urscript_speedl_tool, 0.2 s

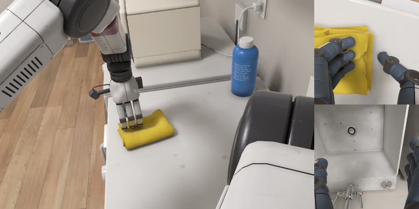R 66 354 104, 0 100 0, -11 0 99, 126, tips 0 -75 145, 23 74 147, 0 74 147, -23 74 147. L -137 565 724, -1 100 2, -27 -2 96, 36, tips 0 27 145, 23 -27 147, 0 -26 146, -23 -27 146. Camera 901, -6 58 81, 100 9 0

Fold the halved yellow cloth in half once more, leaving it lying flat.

speedl(in_tool([0.000, 0.000, 0.000, 0.00, 0.00, 0.00]), a=5) # right
rq_move(0) # right
set_thumb([0.000, 0.000, 0.000]) # right
set_index([0.000, 0.000, 0.000]) # right
set_middle([0.000, 0.000, 0.000]) # right
set_ring([0.000, 0.000, 0.000]) # right
speedl(in_tool([0.000, 0.000, -0.010, 0.00, 0.00, 0.00]), a=5) # left
rq_move(183) # left
set_thumb([0.000, 0.000, 0.000]) # left
set_index([0.000, 0.000, 0.000]) # left
set_middle([0.000, 0.000, 0.000]) # left
set_ring([0.000, 0.000, 0.000]) # left
